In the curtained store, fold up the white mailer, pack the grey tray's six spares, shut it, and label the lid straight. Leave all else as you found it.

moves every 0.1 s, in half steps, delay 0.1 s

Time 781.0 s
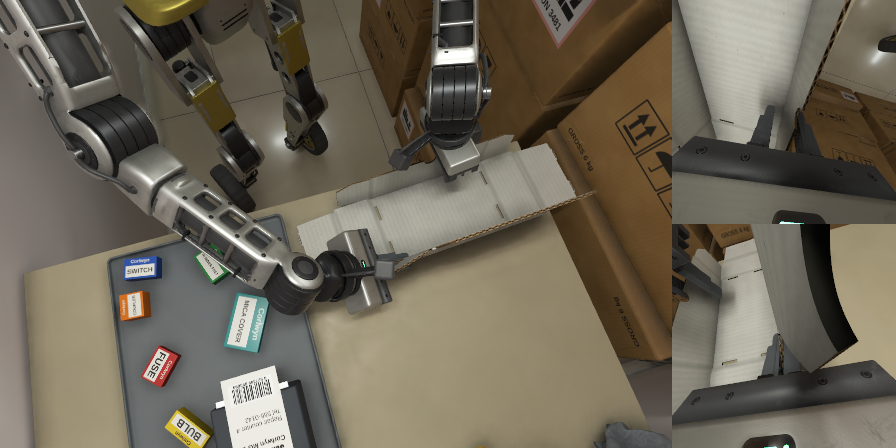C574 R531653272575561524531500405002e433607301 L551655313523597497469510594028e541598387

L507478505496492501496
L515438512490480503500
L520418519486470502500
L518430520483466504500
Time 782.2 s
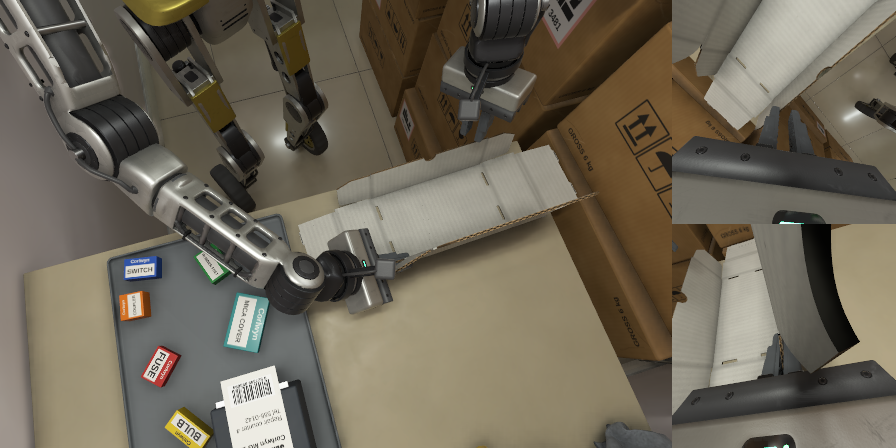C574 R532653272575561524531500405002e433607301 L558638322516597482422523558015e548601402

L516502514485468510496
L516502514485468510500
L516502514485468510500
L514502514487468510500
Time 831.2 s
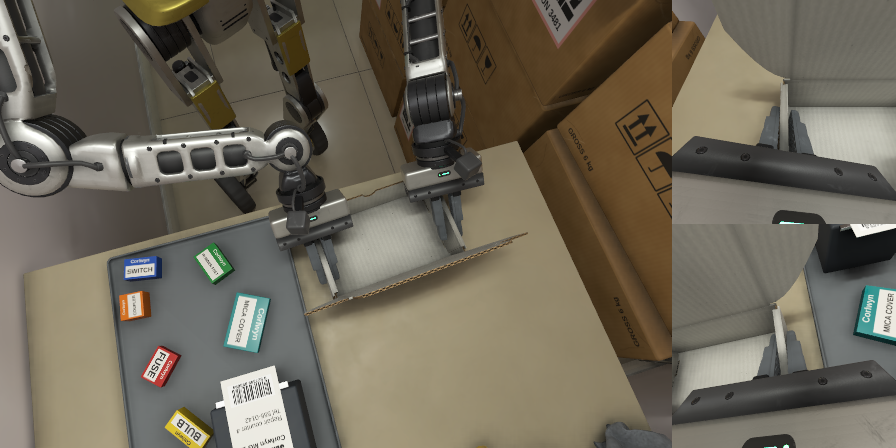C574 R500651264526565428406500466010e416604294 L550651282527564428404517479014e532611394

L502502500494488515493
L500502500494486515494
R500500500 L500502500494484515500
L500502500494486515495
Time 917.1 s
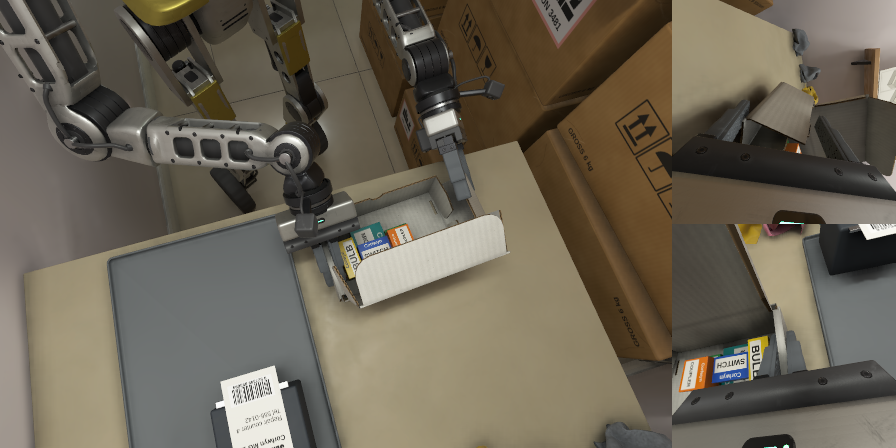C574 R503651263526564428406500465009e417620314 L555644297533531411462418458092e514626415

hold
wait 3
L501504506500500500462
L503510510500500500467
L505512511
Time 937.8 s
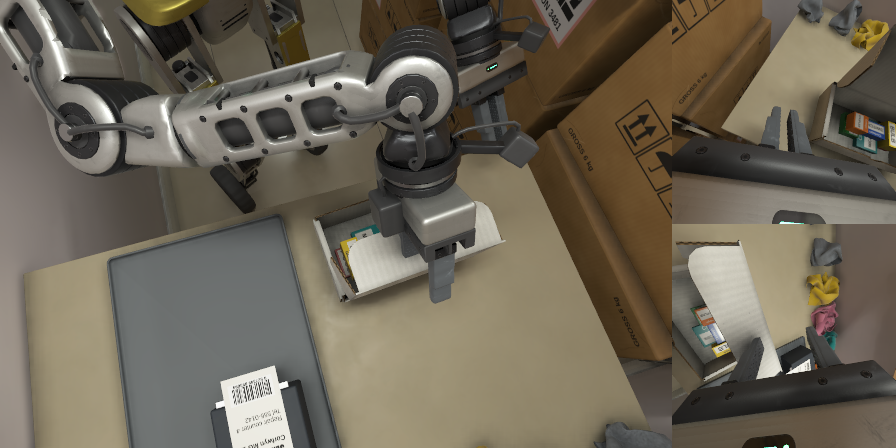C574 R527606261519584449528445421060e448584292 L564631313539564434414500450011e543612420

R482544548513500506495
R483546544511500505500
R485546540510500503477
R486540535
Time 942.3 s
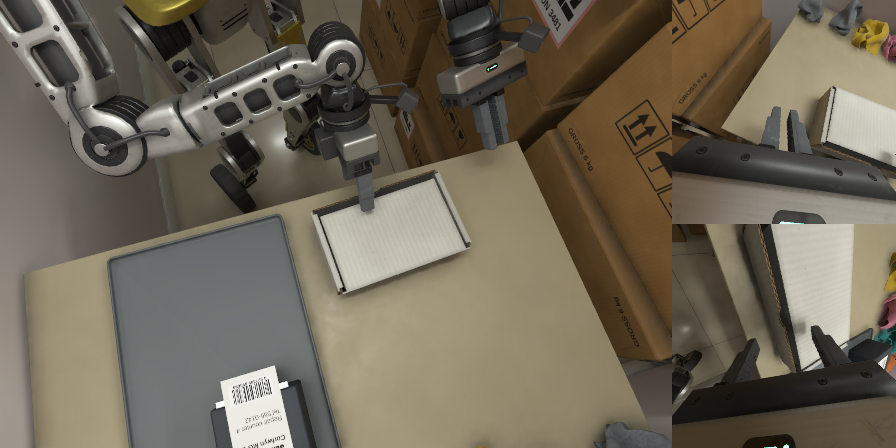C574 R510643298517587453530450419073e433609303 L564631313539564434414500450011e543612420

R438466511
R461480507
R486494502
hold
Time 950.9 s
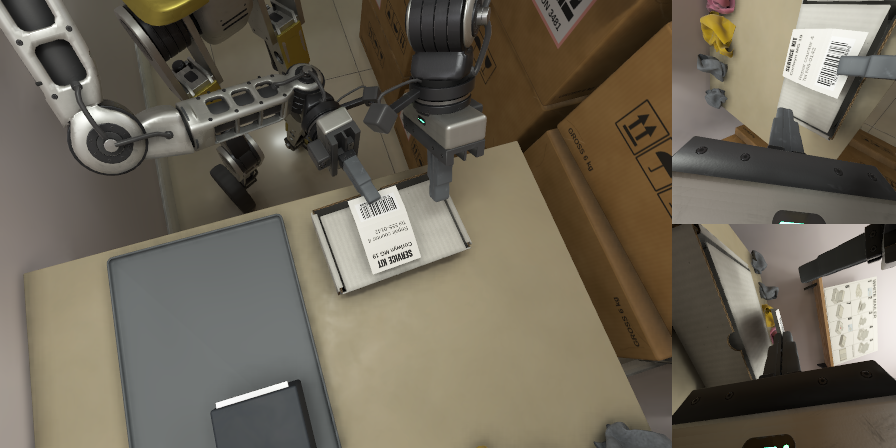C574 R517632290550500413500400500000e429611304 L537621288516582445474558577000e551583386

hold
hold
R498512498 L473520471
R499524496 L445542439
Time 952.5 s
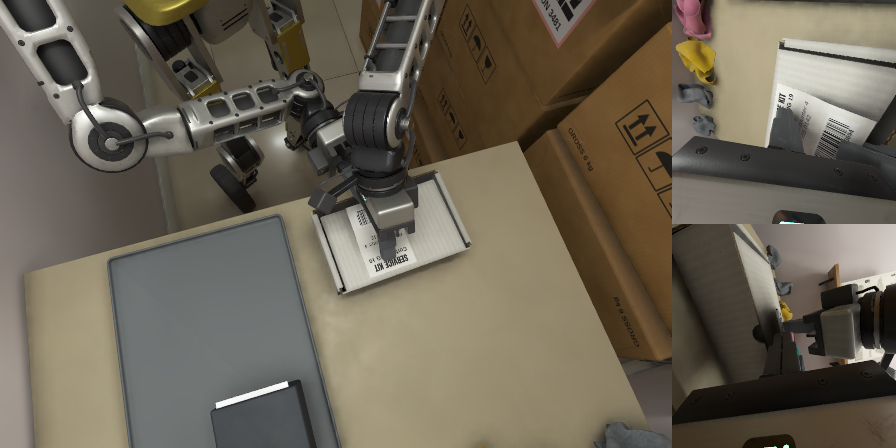C574 R516640290550509414503400492000e428613306 L522642272516582445477558578000e532590372

R500498500
R500494500500500500514
R500494500500500500509
hold
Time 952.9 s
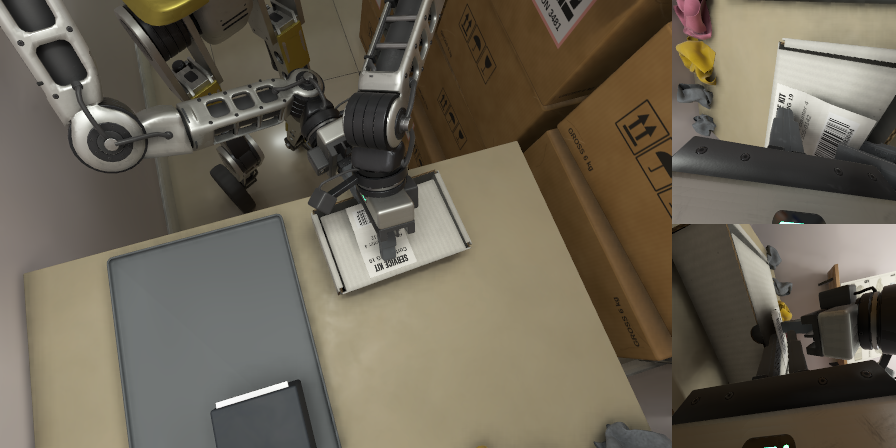C574 R516639290550509414503400492013e428612306 L522642272517582445477558578000e532590372

hold
R498500502
R490500519
R479500538
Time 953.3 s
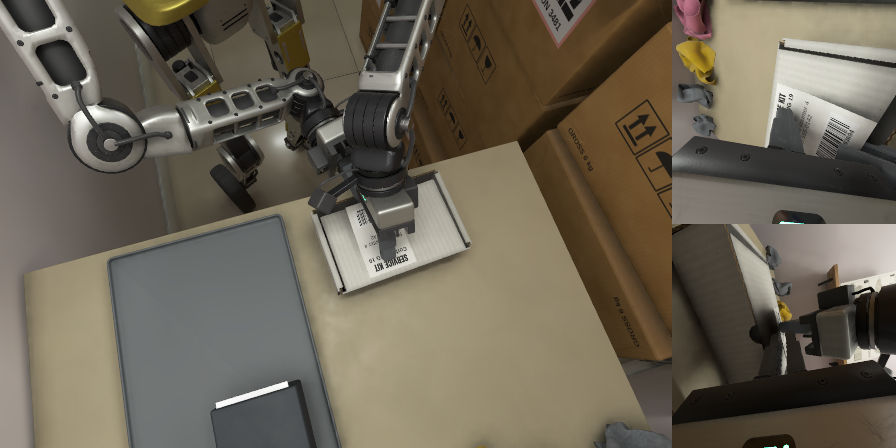C574 R516639290550509414503400492008e428612305 L522642272516582445477558578000e532590372

R466500544498500500500e485510506
R453500541496500500508e476508501 Le502496498
R430498530494500497500e454504494
R407496523492500497506e437500490
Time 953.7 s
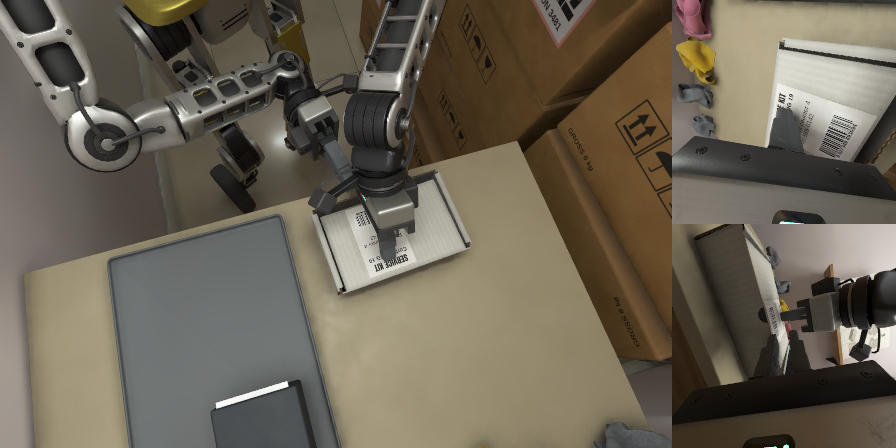C574 R507639299550507414502400493016e424614307 L522642272516582445477558578000e532589371

R395496519490500497500e420502498
R401494518491500495500e410508513
R438494513e438508515
hold
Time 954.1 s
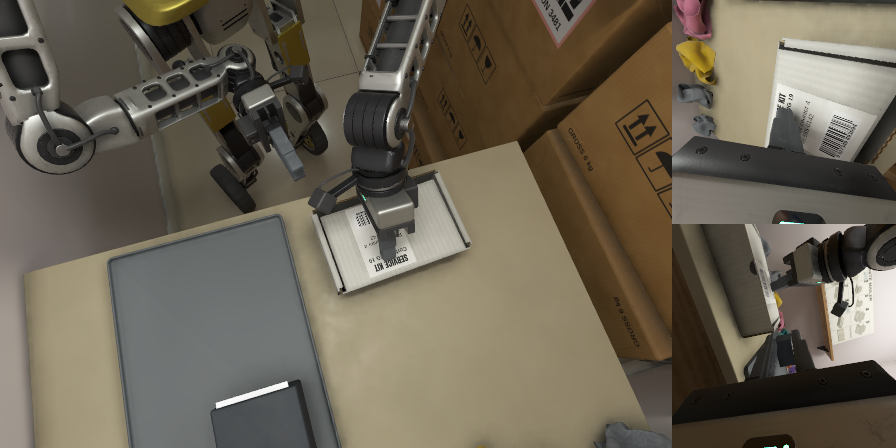C574 R486638303551501414500400499022e408615306 L522642272517582445477558578000e532589371

R500498498498502500500
hold
L500504500
L497492508
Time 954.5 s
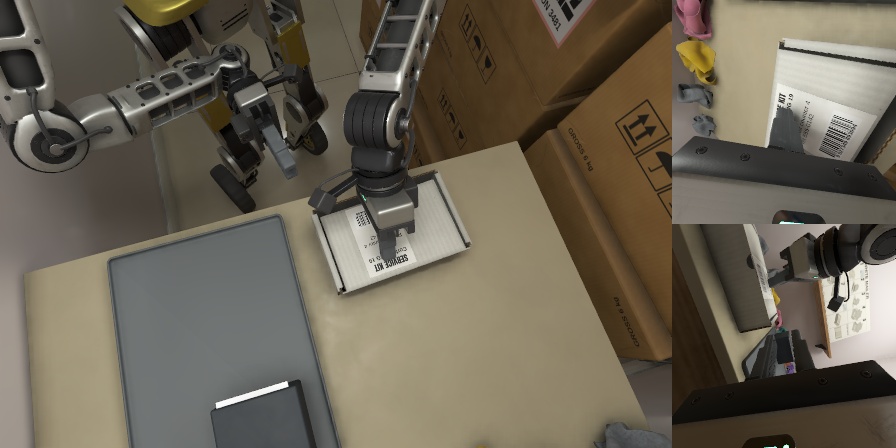C574 R485637304550500413500400500022e405616307 L522642272517582445477558578000e532589371

L496480518
L492480535
L486496547
L490516533
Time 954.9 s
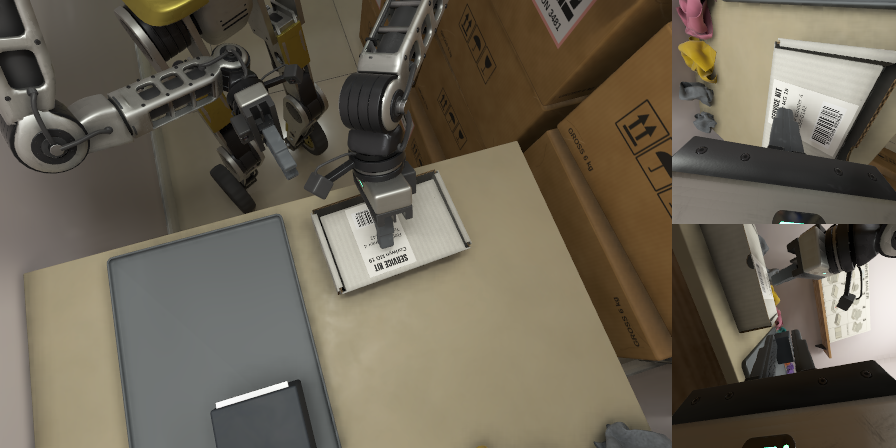C574 R486637303550500413500400500022e405616307 L521639277516582445477558578000e536589374

L497526510
R500502500 L498520500
L498506502
L497490510
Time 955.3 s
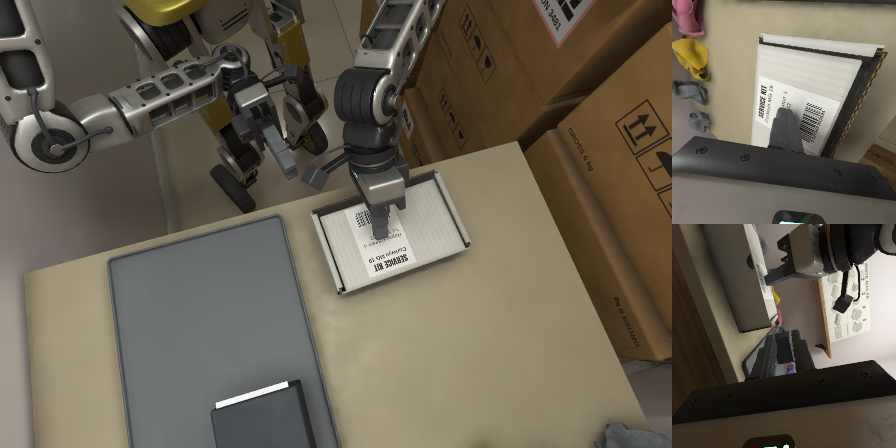C574 R486638304550500413500400500022e405616307 L520643280517582445477558578000e538592377

L493478521
L487480537
L482498546
L488518533
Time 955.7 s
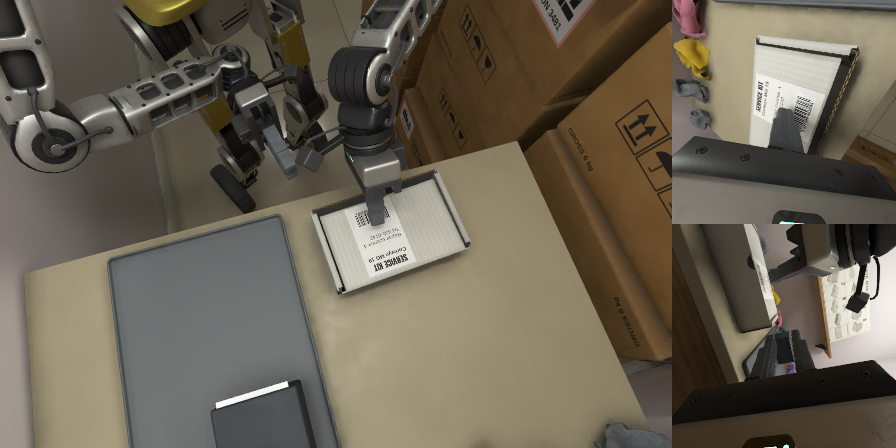C574 R486638304550500413500400500022e405616307 L518640286516582445477557579000e540592380

L495526511
L498518500
L498508498
hold
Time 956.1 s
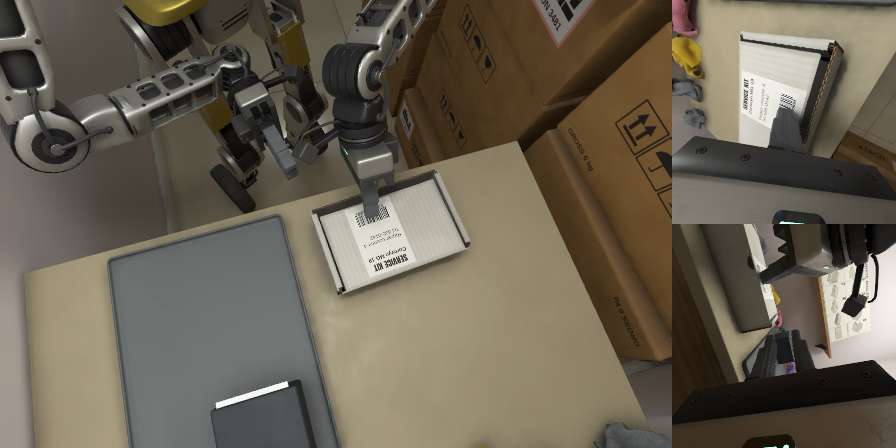C574 R486638304550500413500400500022e405616307 L517643289517582445477558578000e541594383

hold
L500480504
R500500500500500500533 L499458512500500502516
L503446529
L506448547500500500530
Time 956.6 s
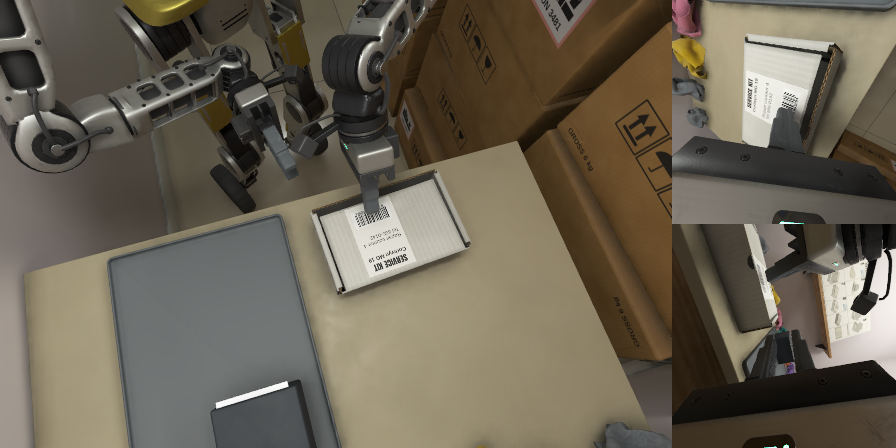C574 R486638303550500413500400500024e405616307 L516639290516582445477557578006e543593383

L511450562e542480539
L514450570500500500519
L515450574
L511452572
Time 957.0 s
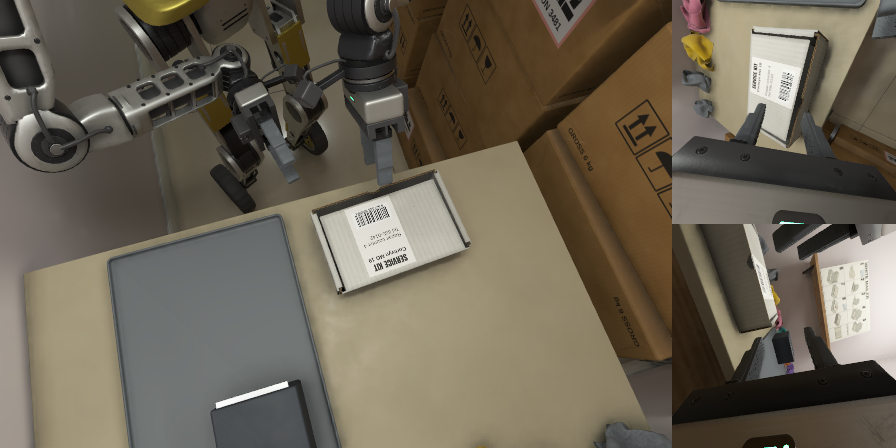C574 R486637304550500413499400500055e405615308 L518628302516582444477558578055e551589391

L507470545
hold
hold
hold
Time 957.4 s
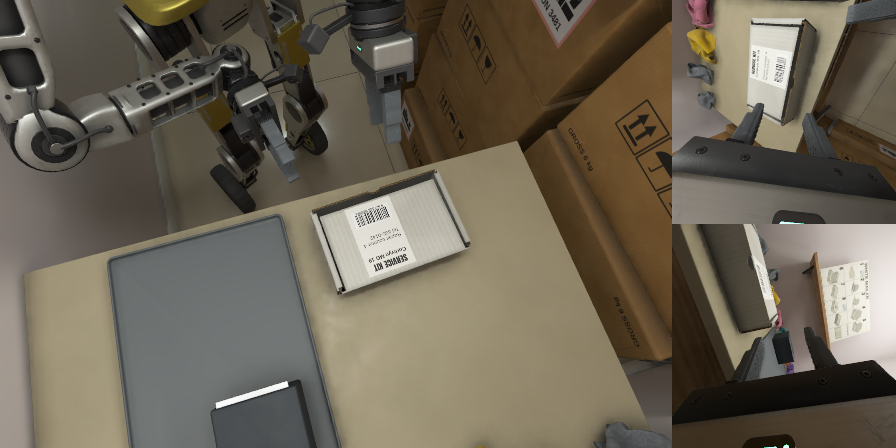C574 R486638304550500413500400500055e405615308 L520621312516582444477558578055e556587398

hold
hold
hold
hold
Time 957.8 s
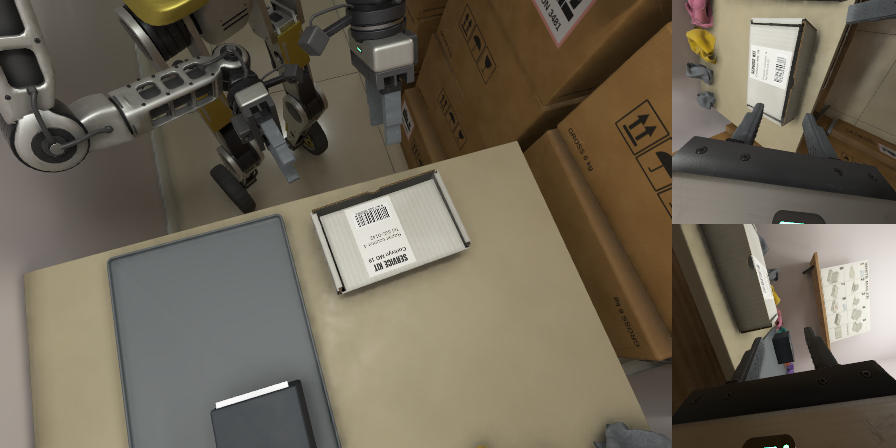C574 R486638304550500413500400500055e405615308 L520621312516582445477558578055e556587398

hold
hold
hold
hold
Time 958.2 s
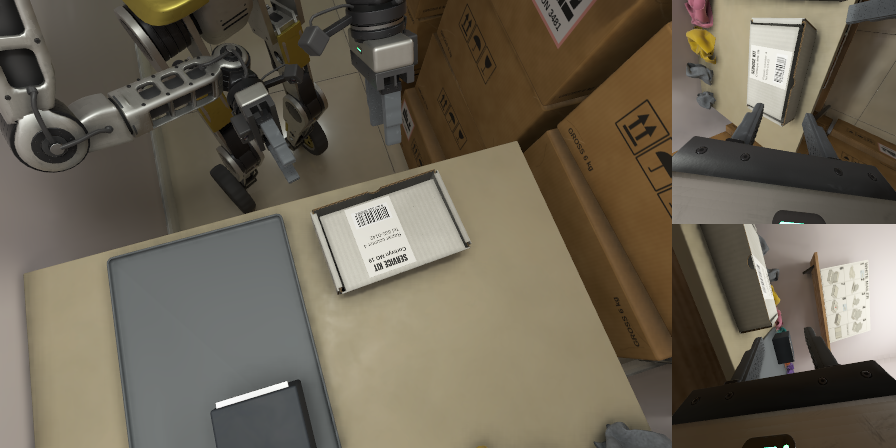C574 R486638304550500413500400500055e405615308 L520621312516582445477558578055e556587398

done
